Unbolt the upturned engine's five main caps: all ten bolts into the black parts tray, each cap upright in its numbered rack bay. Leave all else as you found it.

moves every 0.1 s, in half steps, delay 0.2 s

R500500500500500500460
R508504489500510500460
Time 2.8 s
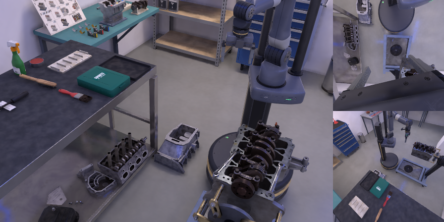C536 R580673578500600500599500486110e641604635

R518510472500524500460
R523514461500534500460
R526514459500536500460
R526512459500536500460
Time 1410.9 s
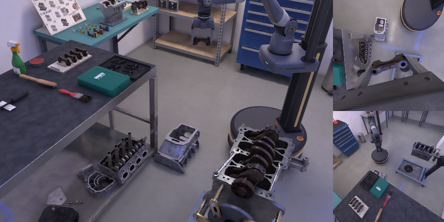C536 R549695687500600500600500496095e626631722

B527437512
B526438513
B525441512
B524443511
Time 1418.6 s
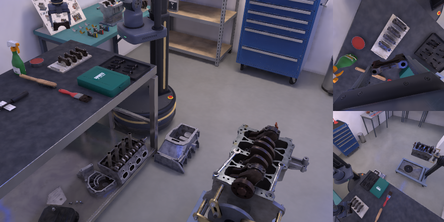C536 R340695730500600500593500537095e397630793

hold
R492512497500508500500
R487526492500516500500
R480542485500526500500
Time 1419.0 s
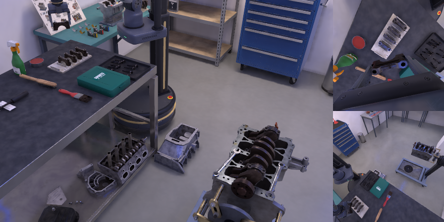C536 R340695730500600500593500537095e396631793

R474552480498534500500
R472558480498536500500
R474560482500538500500
R476558483500538502500
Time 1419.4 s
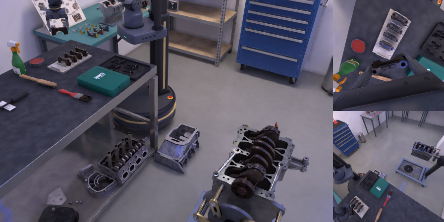C536 R335708725500600500599500513095e391640788

R480556485500536502500
R481554487500538500500
R483552490498538500500
R487552492498536500500
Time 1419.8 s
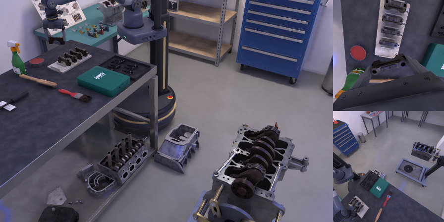C536 R330720722500600500599500488095e386650783

R491550493500536500500
R493552495500536500500
R496550497500532500500
R498546500500520500500
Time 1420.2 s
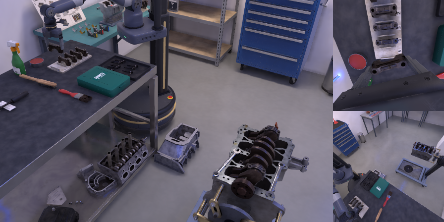C536 R328732719500600500592500461095e384658780

R498538500
R500522502498502500500
hold
R502494502
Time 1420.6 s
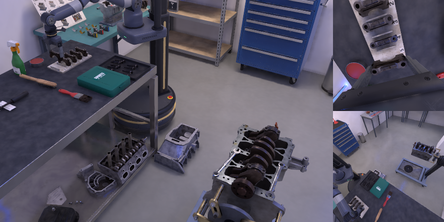C536 R327742719500600500586500450095e382662779

R502496502
hold
hold
R501506504
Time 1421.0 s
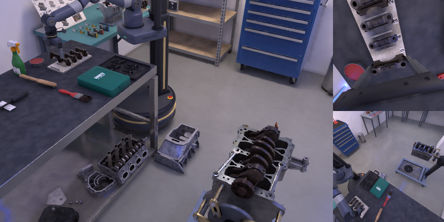C536 R327743719500600500586499449095e382662779

R503518506
R503526506
R501524504
R501526504
R501526504
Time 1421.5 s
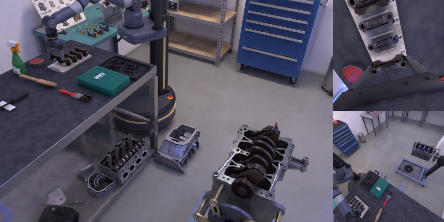C536 R327747719500600500586499449095e382664779

R501524504
R499522504
R499514504
R502506502
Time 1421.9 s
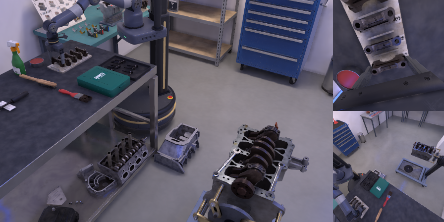C536 R327754720500600500586499449095e381667778

R502502500
R502502500
R500500502
R500500502
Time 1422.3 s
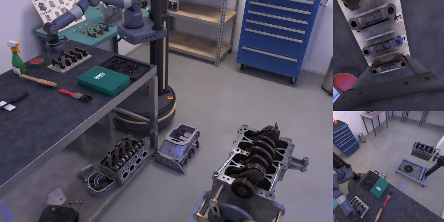C536 R327756720500600500586499449095e381668778

hold
R502500502500500500500
hold
hold
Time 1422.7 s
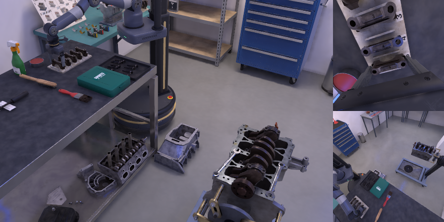C536 R327757719500600500586500449095e381668778

R502502502500500500515
hold
hold
R500498502
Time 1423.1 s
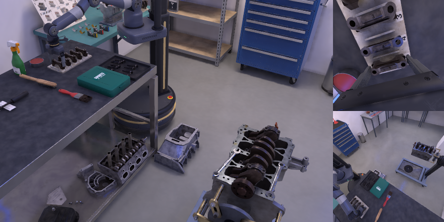C536 R327757720500600500586500449108e381668778

hold
hold
R501476504
R501450504
R503422506
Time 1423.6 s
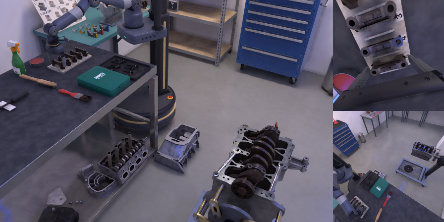C536 R327756720500600500586500449110e381667778

R507406509
R514400516
R525404525
R533408537
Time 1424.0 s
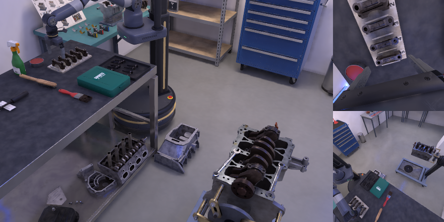C536 R329737721500600500586500449110e384656781

R540416546
R547424555
R554432562
R560438566
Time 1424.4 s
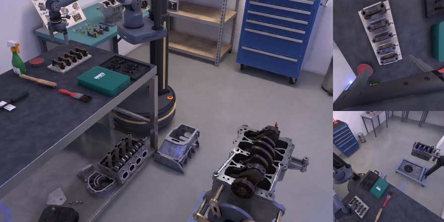C536 R337719730500600500586500449110e392637790

R560448568
R561456571
R563460571
R567462571
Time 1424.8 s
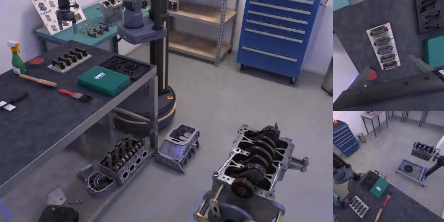C536 R352707747500600500586500449110e404620803

R563468569
R553474557
R539482543
R519490523
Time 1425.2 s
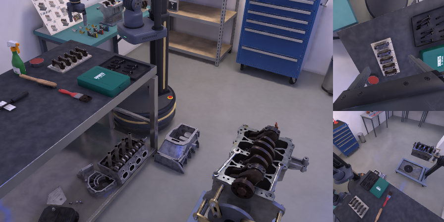C536 R363701759499600500586500449110e416610816

R505496509
hold
hold
hold
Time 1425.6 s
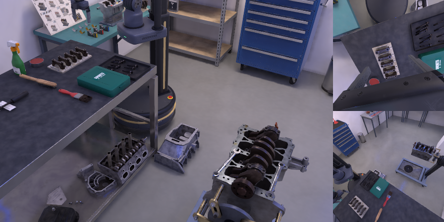C536 R365700761500600500586500449110e418609819

hold
hold
R500500500
hold
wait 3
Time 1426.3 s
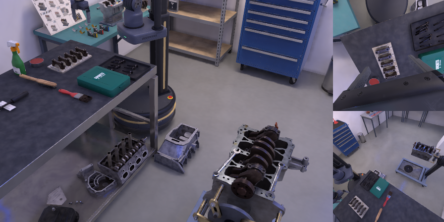C536 R365700761500600500586500449110e418609818

hold
hold
hold
hold
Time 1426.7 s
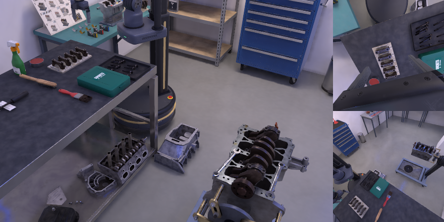C536 R365700761500600500586500449110e418609818

hold
hold
hold
hold
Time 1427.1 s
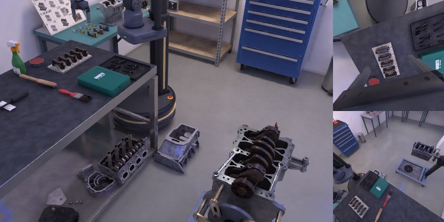C536 R365700761500600500586500449110e418609818

done
